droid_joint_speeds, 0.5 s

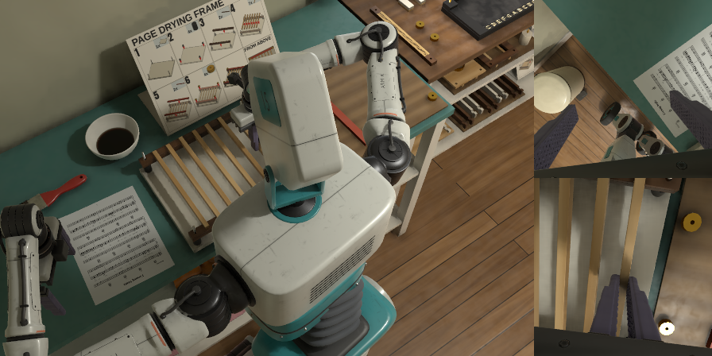R joints 99 47 -107 111 -88 78 69, 428 -204 79, 0 0 -100, -12 -99 0, 11. L joints 79 82 -58 115 98 -110 84, 353 406 213, 0 0 -100, 77 -64 0, 128. Torso joints 343. Base. Camera -356 416 1438, 42 -35 -84, -66 -75 -2

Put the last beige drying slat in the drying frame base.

[0.00, -0.01, 0.00, 0.00, 0.00, 0.01, 0.01, 0.80, 0.00, 0.00, 0.00, 0.00, 0.00, 0.00, 0.00, 0.00, 0.000, 0.000, 0.000, 0.000]
